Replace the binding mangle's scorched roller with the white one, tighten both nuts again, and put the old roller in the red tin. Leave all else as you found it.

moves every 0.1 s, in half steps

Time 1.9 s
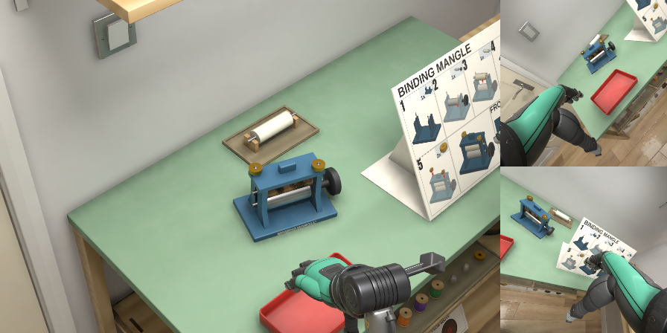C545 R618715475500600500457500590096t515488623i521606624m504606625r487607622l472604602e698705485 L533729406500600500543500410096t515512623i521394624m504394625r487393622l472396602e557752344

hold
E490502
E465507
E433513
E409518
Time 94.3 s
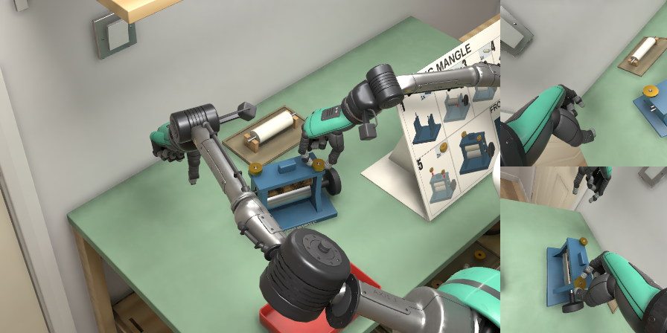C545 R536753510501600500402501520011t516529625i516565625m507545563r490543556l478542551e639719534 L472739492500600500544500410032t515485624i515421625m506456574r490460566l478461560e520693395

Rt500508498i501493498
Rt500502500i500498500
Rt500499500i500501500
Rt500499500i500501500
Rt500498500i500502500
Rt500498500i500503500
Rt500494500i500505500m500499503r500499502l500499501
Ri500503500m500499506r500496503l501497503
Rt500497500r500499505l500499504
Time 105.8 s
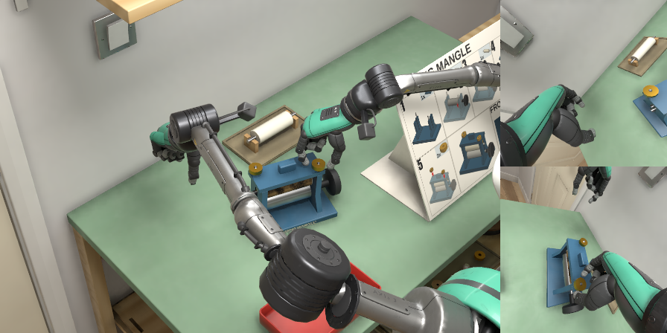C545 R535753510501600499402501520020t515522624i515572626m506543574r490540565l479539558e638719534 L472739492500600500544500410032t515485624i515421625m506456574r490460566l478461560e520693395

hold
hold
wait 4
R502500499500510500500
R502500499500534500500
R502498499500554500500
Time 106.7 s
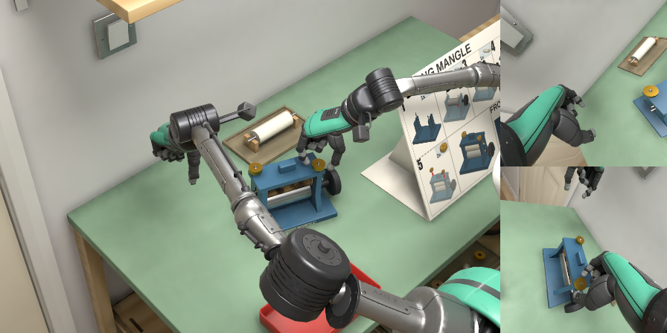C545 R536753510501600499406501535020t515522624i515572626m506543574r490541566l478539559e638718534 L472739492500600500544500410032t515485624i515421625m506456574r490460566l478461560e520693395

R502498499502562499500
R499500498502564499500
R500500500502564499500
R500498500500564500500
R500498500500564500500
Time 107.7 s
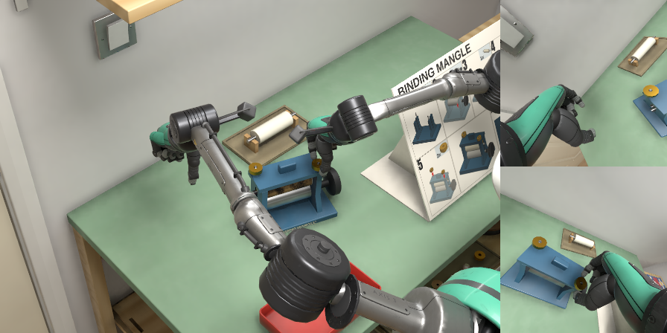C545 R536753510500600500468500595020t515522624i515572626m506543574r490541566l478539559e621711523 L472739492500600500544500410032t515485624i515421625m506456574r490460566l478461560e520693395

R501500502
hold
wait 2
Rt500504500i500495500
Ri500494500
Rt500504500i500494500
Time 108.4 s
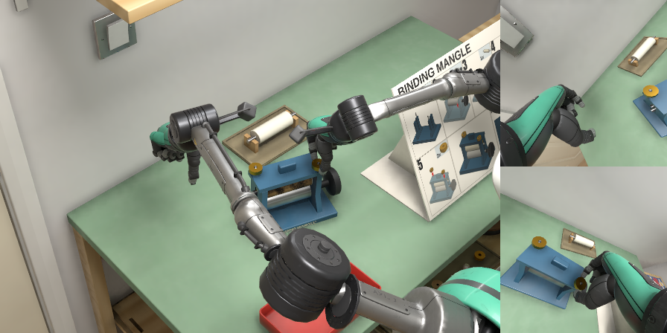C545 R536753510500600500468500595015t515526624i515567626m506543574r490541566l478539559e621711523 L472739492500600500544500410032t515485624i515421625m506456574r490460566l478461560e520693395

Rt500504500i500494499
Ri500499499
Ri500494498
Rt500507498i501490498m500501498r500500498l501500498
Rt501510497i502486497m500500497r500500497
Rm500500497l501500497
Rt501511497m500500497r500500497
Rm500500497r500500497l500500498
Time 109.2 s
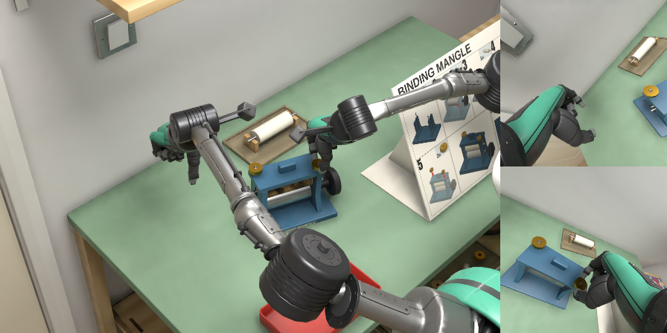C545 R536753510500600500468500595012t516527624i516565626m506543570r490541562l479539556e621711523 L472739492500600500544500410032t515485624i515421625m506456574r490460566l478461560e520693395

Rm500500497l500500498
Rt500507499i501491498m500500497r500500497l500500498
Rt500504499i500493498m500500497l500501498
Rm500501498r500501498
hold
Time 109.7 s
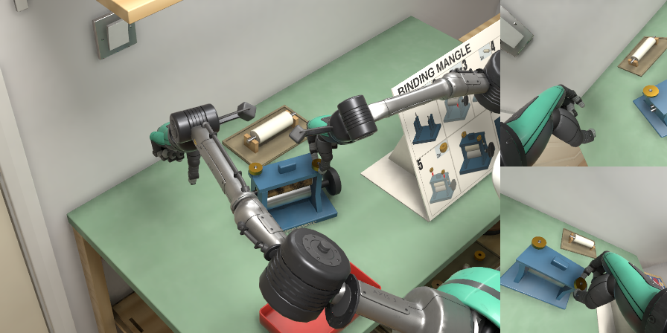C545 R536753510500600500468500595013t515527624i515565626m506544565r490542558l479540553e621711523 L472739492500600500544500410032t515485624i515421625m506456574r490460566l478461560e520693395

Rt500506499i501492498
R502498499r500501500
Rt500507499i501491498
Rm500500499r500501499l500501499
Rt500508498
Ri501490497r499501498
Rm500500499l500500499
hold
Rt500508498m500501499
Ri502489497
hold
Rt501509498
Rt500509498
R500498500500490500500t500510498i501488497
R500498500500468500500
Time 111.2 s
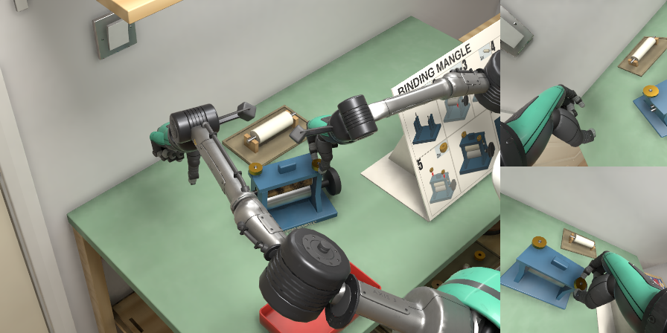C545 R536753510501600500466500594013t516527624i515565625m507545563r490543556l478541551e622711523 L472739492500600500544500410032t515485624i515421625m506456574r490460566l478461560e520693395

R502498499498446501500
R502498499498438501500t500511497i502488497
R502498499500436500500
R502498499500436500500
R502498499498436501500i502487496
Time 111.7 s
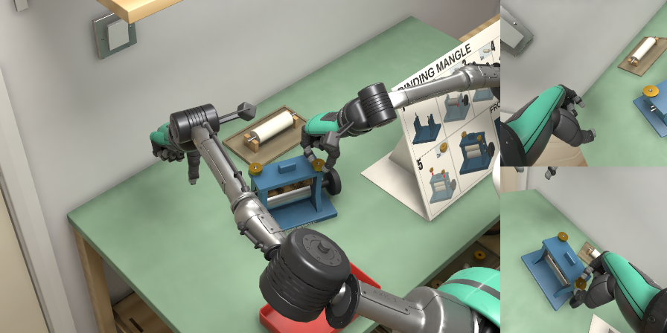C545 R536753510501600500423501563012t516528624i515565626m507545563r490543556l478541551e632714530 L472739492500600500544500410032t515485624i515421625m506456574r490460566l478461560e520693395

R502498499498436501500
R502498499498436501500
R500498500498446501500
R500498500498468501500
hold
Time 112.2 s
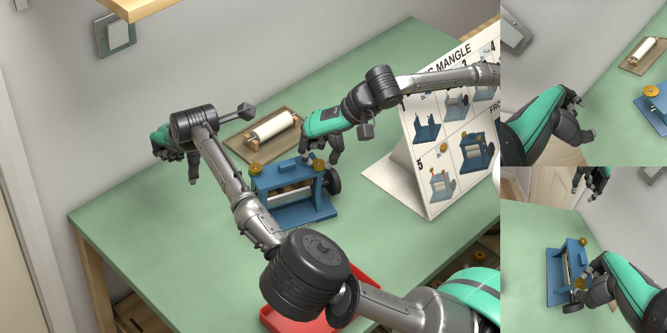C545 R535753510501600500402501520013t516527624i515564625m507545563r490543556l478541551e638718534 L472739492500600500544500410032t515485624i515421625m506456574r490460566l478461560e520693395

hold
R500498500500500500500
hold
R502498499
R502496499
hold
R502494499t498511498i502488497
hold
R502494499
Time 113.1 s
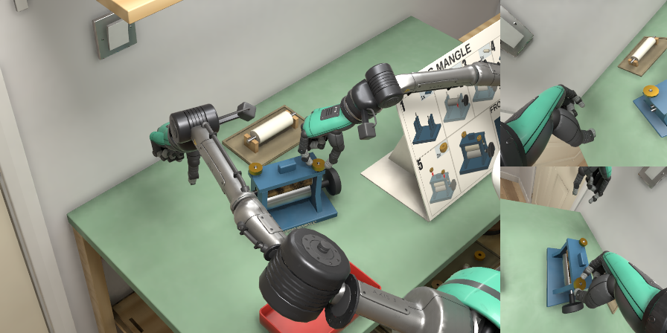C545 R535753510501600500402501520012t515528624i515565626m507545563r490543556l478541551e639718534 L472739492500600500544500410032t515485624i515421625m506456574r490460566l478461560e520693395

R502500499
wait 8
Rt501510497
hold
hold
hold
hold
hold
hold
hold
Rt500505499i501494499
Rt500499500i500499500
Ri500501500
Rt500498500i500501500
Rt500498500i500502500
Rt500497500i500502500
Rt500496500i500505499m500499504r500499502l500499502
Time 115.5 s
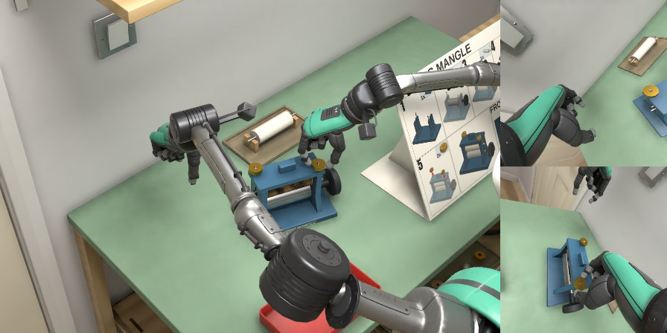C545 R536753510501600500402501520017t515525624i515568626m507545563r490543556l478541551e639719534 L472739492500600500544500410032t515485624i515421625m506456574r490460566l478461560e520693395

Rt500497500m500500506r501497504l501498505
Rm500500506r500498506
Ri500501500m500500506r500499504
Rm500499505l500500502
Rm500500502r500500502l500500502
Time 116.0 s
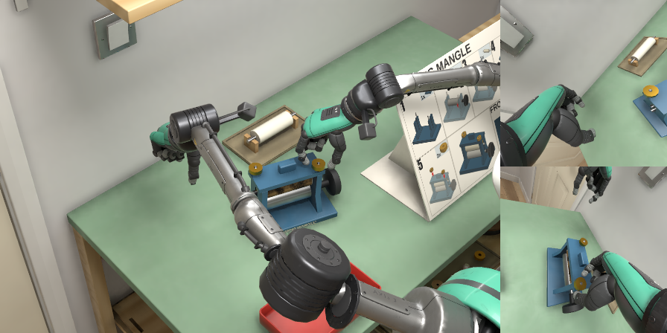C545 R536753510501600500402501520021t515522624i515572625m507544572r490540562l479539557e639719534 L472739492500600500544500410032t515485624i515421625m506456574r490460566l478461560e520693395

Ri500499500m500500501r500500502
Rm500499501r500500502l500500502
Rm500499501r500500502
Rm500500501
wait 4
R500500500500514500500
R500500500500538500500
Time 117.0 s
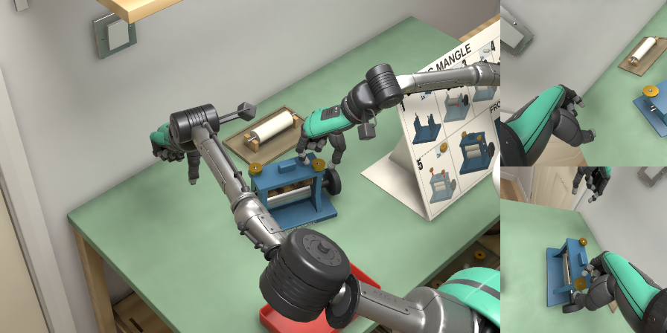C545 R536753510501600499403501523021t515522624i515572625m507544574r490540566l478539559e638718534 L472739492500600500544500410032t515485624i515421625m506456574r490460566l478461560e520693395

R500498500500556500500
R502498499502564499500
R501498497502564499500
R499500498502564499500
R500500500500564500500
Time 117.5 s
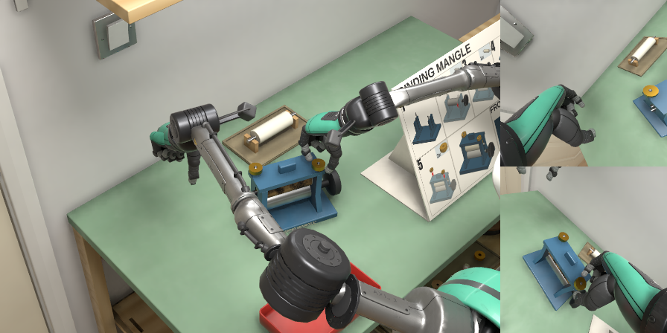C545 R536753510501600499429501571021t515522624i515572625m507544574r490540566l478539559e631713529 L472739492500600500544500410032t515485624i515421625m506456574r490460566l478461560e520693395

R500500500502564499500
R500498500502564499500
R499498498502548499500
R502498499500524500500
hold
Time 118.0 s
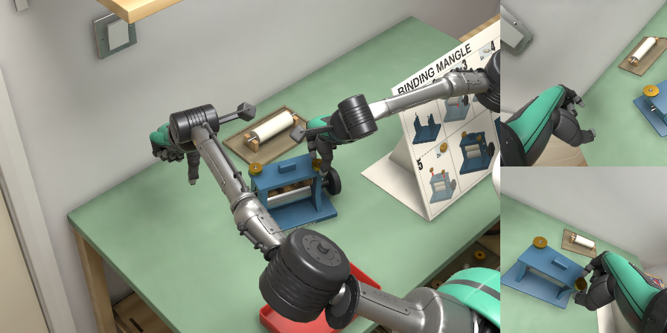C545 R535753510500600499467501594021t515522624i515572625m507544574r490540566l478539559e621711523 L471739492500600500544500410032t515485624i515421625m506456574r490460566l478461560e520693395

hold
R500500500
hold
hold
hold
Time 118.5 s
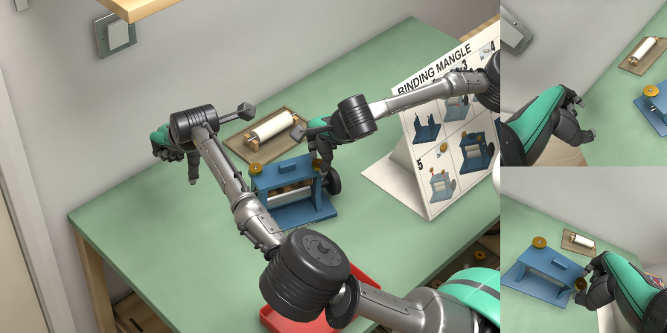C545 R536753510500600499468501595021t515522624i515572625m507544574r490540566l478539559e621711523 L472739492500600500544500410032t515485624i515421625m506456574r490460566l478461560e520693395

hold
Rt500505500i500496500
hold
Ri500496500
Rt500504500i500496500
Rt500504500i500496500
Rt499500500i500499500
Rt500504499i501495499m500500499r500500499
Rt500509498i501491498m500500497r500500497l501500497
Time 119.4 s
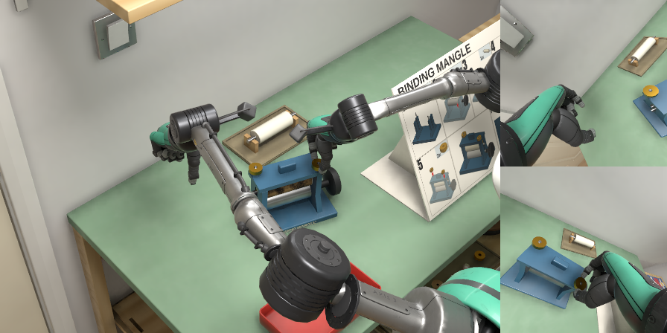C545 R536753510500600499468501595013t515527624i515567625m507544573r490540565l478539559e621711523 L472739492500600500544500410032t515485624i515421625m506456574r490460566l478461560e520693395

Rt501511497i501489497
Rm500500497r500500497
Rt501512497i502488497m500500497r500500497l501500498
Rm500500497l500500498
Rm500500497r500500497l500500498
Rm500500497l500500498
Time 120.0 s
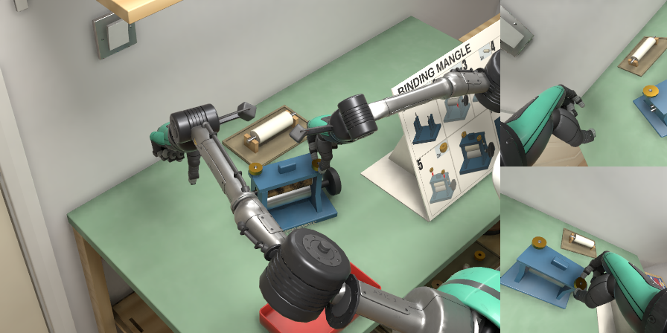C545 R536753510500600499468501595012t516528624i516566625m507544568r490540560l479539555e621711523 L472739492500600500544500410032t515485624i515421625m506456574r490460566l478461560e520693395

Rm500500497r500501497l500501498
hold
Rm500500497r500501498l500501498
hold
hold
Rm500501499r500501499l500501499
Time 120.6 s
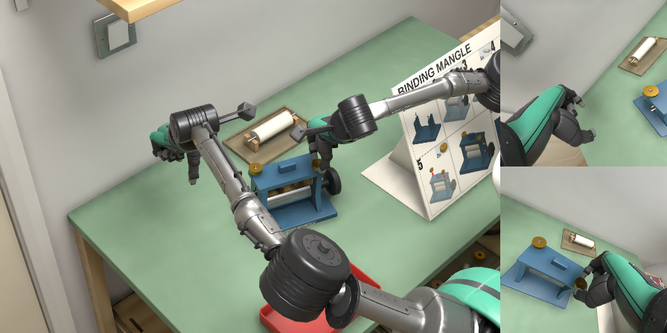C545 R536753510500600499468501595012t516528624i516566625m507545563r490542556l478541551e621711523 L472739492500600500544500410032t515485624i515421625m506456574r490460566l478461560e520693395

hold
hold
Rr499502499
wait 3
R500500500500486500500
R500500500500462500500
R500498500500444500500
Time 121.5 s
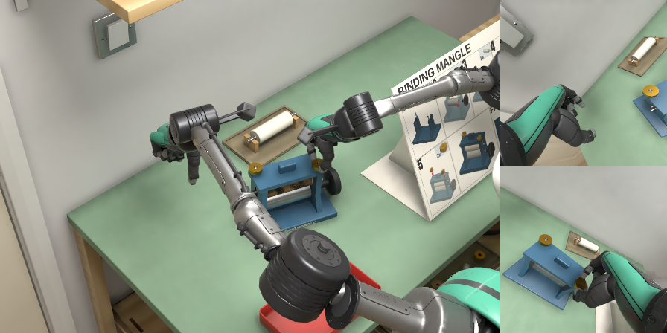C545 R536753510501600499452501588012t516528624i516566625m507545563r490543555l478542551e624711525 L472739492500600500544500410032t515485624i515421625m506456574r490460566l478461560e520693395

R502498499500436500500t500510498i501490498
R502500499500436500500t500509498i501492498
R502500499498436501500t500510498i501490498
R500500500498436501500t500511497i501489497
R500500500498436501500i501488497
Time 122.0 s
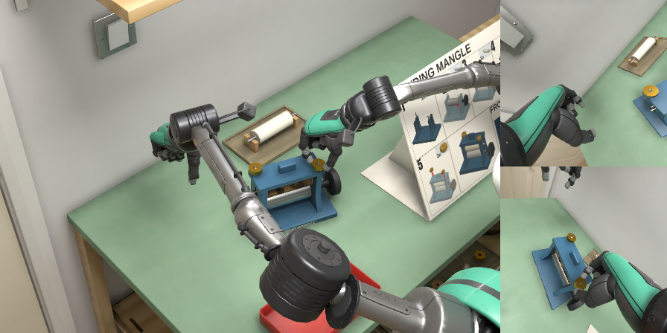C545 R536753510501600500411501546012t516528624i515566626m507545563r490543555l478542551e635715532 L472739492500600500544500410032t515485624i515421625m506456574r490460566l478461560e520693395

R500500500498436501500
R501500502498450501500i502488497
hold
R500498500500494500500t500508498i502492498
Rt500509498
Ri501491498
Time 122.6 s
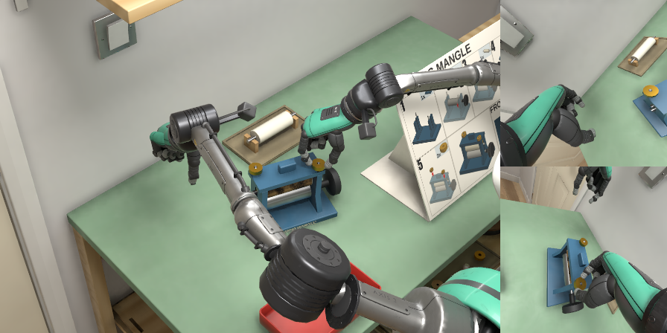C545 R536753510501600499402501519013t516528624i515566626m507545563r490543555l478542551e639718534 L472739492500600500544500410032t515485624i515421625m506456574r490460566l478461560e520693395

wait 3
R500498500
R500496500
Rt500510497i502490497
R500496500t500511497
R500494500t500512497i502489497
R502498499
hold
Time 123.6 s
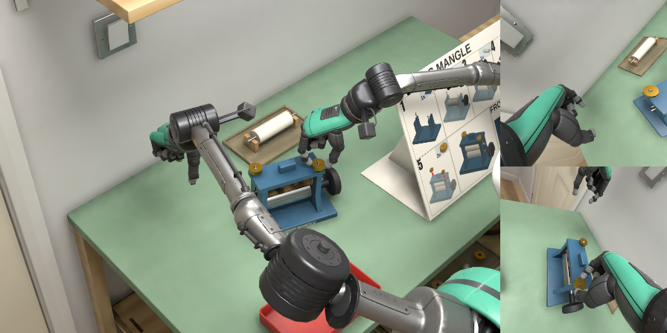C545 R535753510501600500402501520012t516528624i516565625m507545563r490543555l478542551e639718534 L472739492500600500544500410032t515485624i515421625m506456574r490460566l478461560e520693395

hold
R500498500
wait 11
R500500500
hold
hold
Rt500509498i501492498
Rt500503499i500497499
Rt500499500i500501500
Rt500499500i500501500
Rt500498500i500502500
Rt500498500i500502500
Rt500496500i500504500m500499502r500499501l500499501
Rm500499506
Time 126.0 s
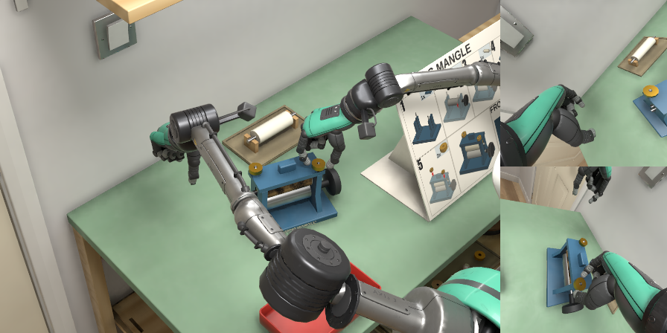C545 R535753510501600499402501520018t516524624i515569625m507545563r490543556l478541551e638718534 L472739492500600500544500410032t515485624i515421625m506456574r490460566l478461560e520693395

Rm500498507r500498506l500499504
Rm499499507r500499504
Rm499500505r500499507l501499506
Rm500501504
Rt499500500r500499505l501499504
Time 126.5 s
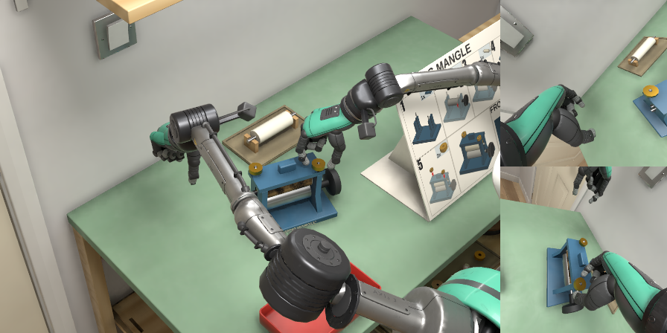C545 R535753510501600499402501519021t516522624i516571626m506543573r490541564l478539558e638718534 L472739492500600500544500410032t515485624i515421625m506456574r490460566l478461560e520693395

Rr500500502
Rr500500501
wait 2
R502498499500514500500
R502500499500538500500
R502500499500556500500
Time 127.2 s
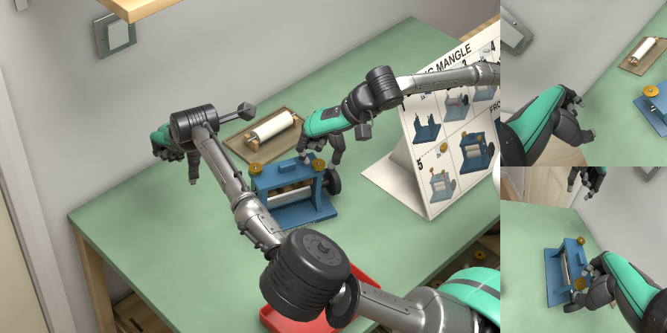C545 R536753510501600499405501531021t515522624i516571626m507544574r490540566l479539559e638717534 L472739492500600500544500410032t515485624i515421625m506456574r490460566l478461560e520693395

R500500500500564500500
R499498498502564499500
R499498498502564499500
R499498498502564499500
R502500499502564499500
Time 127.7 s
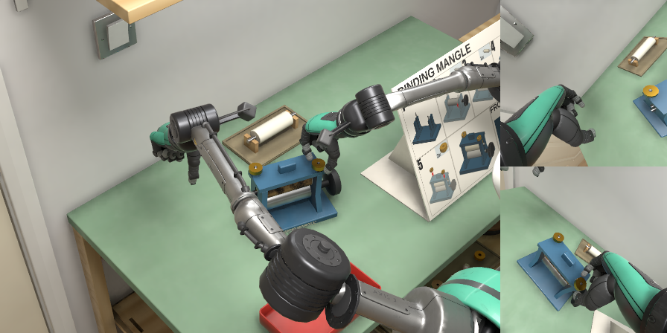C545 R535753510500600499438501578021t515522624i516571626m507544574r490540566l479539559e628712528 L472739492500600500544500410032t515485624i515421625m506456574r490460566l478461560e520693395

R502500499502564499500
R500498500500550500500
R500498500500524500500
hold
hold
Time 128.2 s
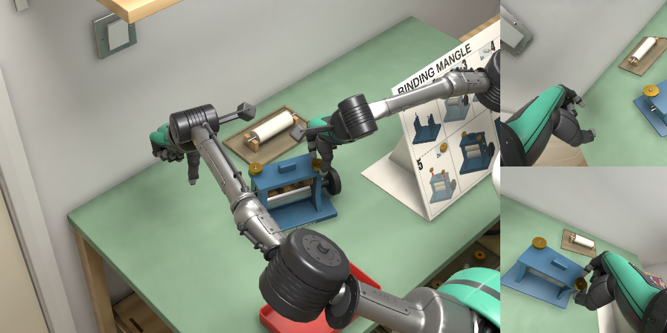C545 R536753510500600499468501595021t515522624i516571626m507544574r490540566l479539559e621711523 L472739492500600500544500410032t515485624i515421625m506456574r490460566l478461560e520693395

hold
hold
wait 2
Rt500503500i499497500
Rt500506500i499495500
Ri499495500
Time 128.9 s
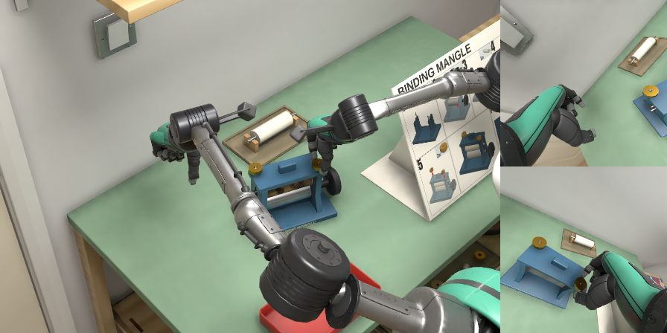C545 R536753510500600499468501595017t515524624i515569626m507544574r490540566l479539559e621711523 L472739492500600500544500410032t515485624i515421625m506456574r490460566l478461560e520693395

Rt500505500i500494500
Rt500505500i501494500
Rt500505500i500498500
Rt501503499i501494498
Rt501508498i502490497m500500498r500500498l500500498
Rt501511496i502486496m500500497r500500497l501500497
Rm500500497
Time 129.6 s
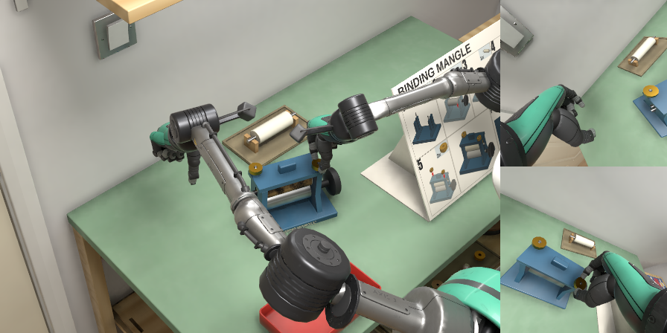C545 R536753510500600499468501595011t515529624i515565626m507544572r490540564l479539558e621711523 L472739492500600500544500410032t515485624i515421625m506456574r490460566l478461560e520693395

Rt501512497m500500497r500500497l501501497
Rm500500497r500500497
Rm500500497l500500498
Rm500500497r500501497l500500498
hold
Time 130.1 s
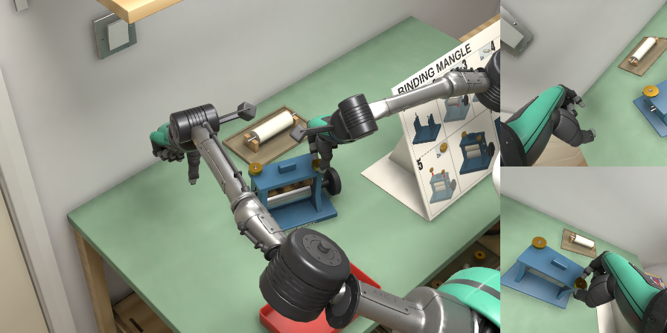C545 R536753510500600499468501595011t515529624i515565626m507544568r490540560l479540554e621711523 L472739492500600500544500410032t515485624i515421625m506456574r490460566l478461560e520693395

Rm500500497r500501497l500501498
hold
Rm500500497r500501498l500501498
hold
hold
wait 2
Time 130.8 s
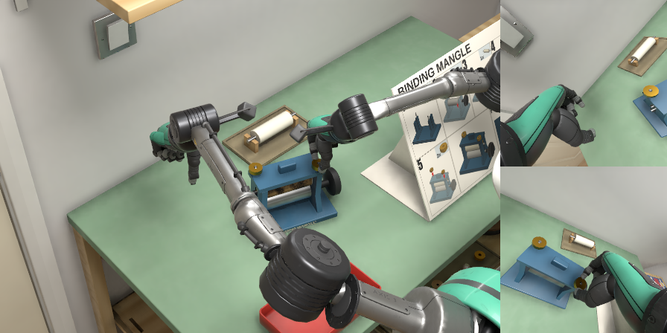C545 R536753510500600499468501595011t515529624i515565626m507544563r490542557l478541551e621711523 L472739492500600500544500410032t515485624i515421625m506456574r490460566l478461560e520693395

hold
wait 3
R500500500500486500500
R500500500500462500500
R500498500500444500500
R500498500500438500500
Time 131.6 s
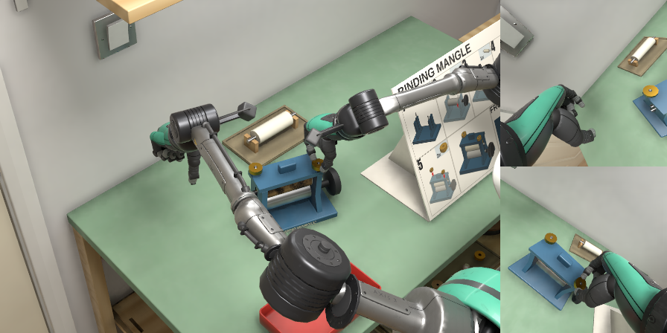C545 R536753510501600500442501581011t515529624i515565626m507544563r490542557l478541551e626711526 L472739492500600500544500410032t515485624i515421625m506456574r490460566l478461560e520693395

R502500499500436500500
R502498499498436501500
R502498499498436501500
R500500500498436501500
R499500498498436501500
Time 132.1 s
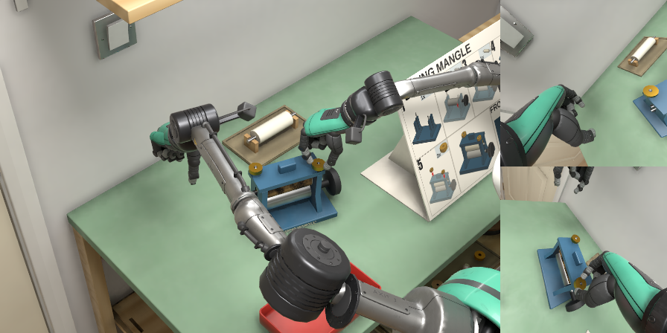C545 R536753510501600499407501536011t516529624i515565626m507544563r490542557l478541551e636716533 L472739492500600500544500410032t515485624i515421625m506456574r490460566l478461560e520693395

R501498497500450500500
hold
R500500500500494500500
hold
hold
hold
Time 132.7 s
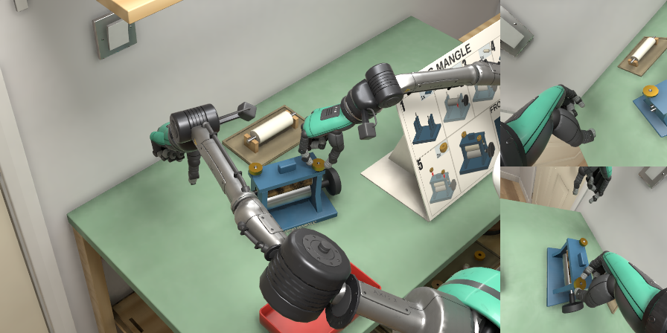C545 R536753510501600500402501520011t515529624i515565626m507544563r490542557l478541551e638718534 L472739492500600500544500410032t515485624i515421625m506456574r490460566l478461560e520693395

R502498499
hold
R499496498
hold
hold
R500498500
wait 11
R500500500
hold
hold
hold
hold
Rt500507498i501492498m500501500
Rt500501500i500499500m500501500
Rt500499500i500501500m500499500
Rt500499500i500502500m500499500
Rt500498500i500502500
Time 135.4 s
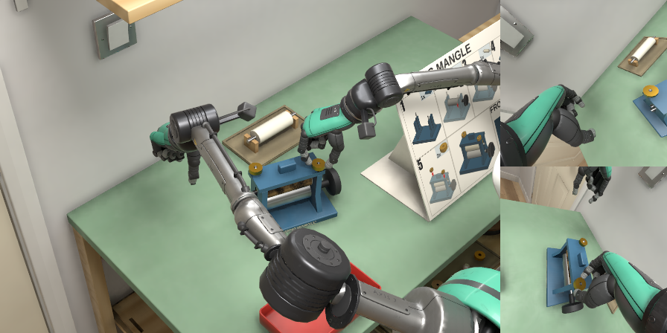C545 R535753510501600500402501520014t516526625i515567626m507544563r490542557l478541551e638718534 L472739492500600500544500410032t515485624i515421625m506456574r490460566l478461560e520693395

Rt500498500i500502500
Rt500495500i500505500m500500503r500499502l500499501
Rt500496500m500500506r500497503l500499503
Rm499500506r500499506l500498506
Rm499500506r500500504
Rm499500505r500499503
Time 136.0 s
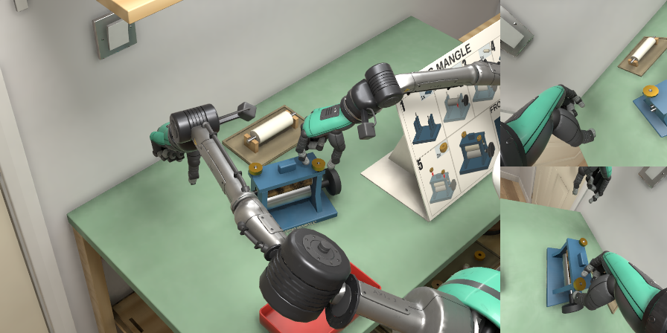C545 R535753510501600500402501520021t515522625i515572626m506543570r490540562l478539556e638718534 L472739492500600500544500410032t515485624i515421625m506456574r490460566l478461560e520693395

Rm500499503r500500502l500501503
Rm500500502r500500502l501500502
Rt500501500r500500502
Rm500501501r500500502l501500501
Rl500500501
hold
Rm500500501
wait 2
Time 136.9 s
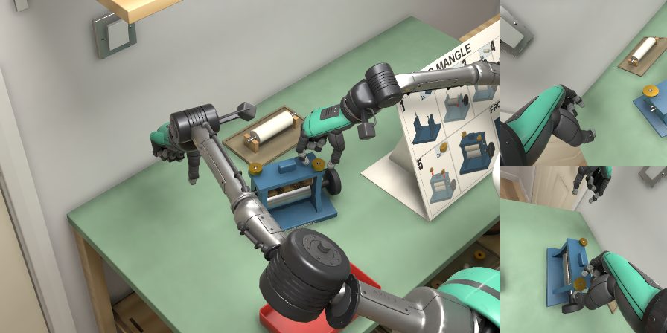C545 R535753510501600500402501520020t516522625i515572626m506543574r490540566l479539560e638718534 L472739492500600500544500410032t515485624i515421625m506456574r490460566l478461560e520693395

R502500499500510500500
R502500499500534500500
R501498497500554500500
R499498498500562500500
R499498498502564499500
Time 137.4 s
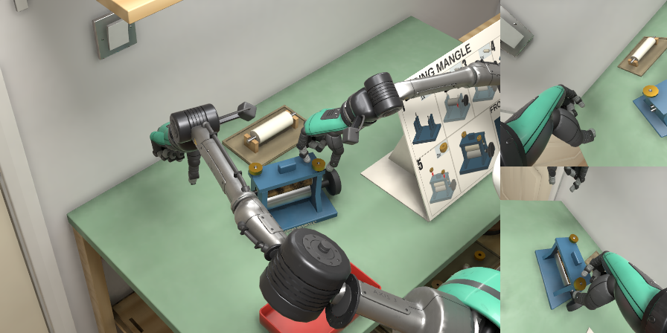C545 R536753510501600499414501550020t516522625i515572626m506543574r490540566l479539560e635715532 L472739492500600500544500410032t515485624i515421625m506456574r490460566l478461560e520693395

R500500500502564499500
R500498500502564499500
R500500500500564500500
R500498500500564500500
R502498499502554499500
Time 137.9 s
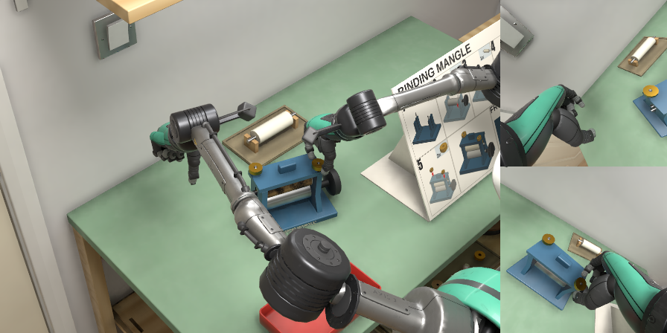C545 R535753510500600499456501590020t516522625i515572626m506543574r490540566l479539560e624711525 L472739492500600500544500410032t515485624i515421625m506456574r490460566l478461560e520693395

R502500499502530499500
hold
R500500500
hold
hold
hold
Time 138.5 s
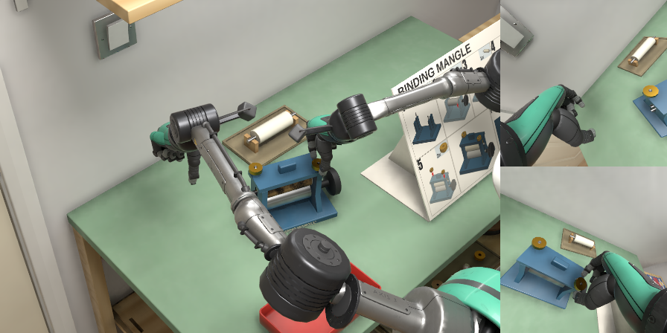C545 R535753510500600499468501595020t516522625i515572626m506543574r490540566l479539560e621711522 L472739492500600500544500410032t515485624i515421625m506456574r490460566l478461560e520693395

hold
Rt499503500i500497500
Rt499506500i500494500
Rt500506500i500493500
Rt500506500i500493500
Rt500501500i500493500
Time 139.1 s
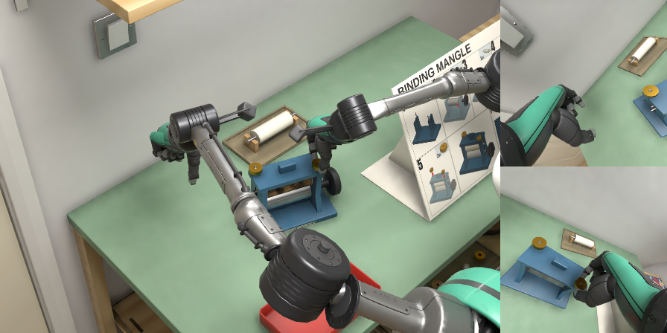C545 R535753510500600499468501595012t515527625i515566626m506543574r490540566l479539560e621711522 L472739492500600500544500410032t515485624i515421625m506456574r490460566l478461560e520693395

Rt500504498i500495498l500500499
Rt501509497i501491497m500500497r500501498l500500498
Rt501513497i502488496r500500497l501500497
Rm500500497r500500497
Rt501512497m500500497r500500497l501501497
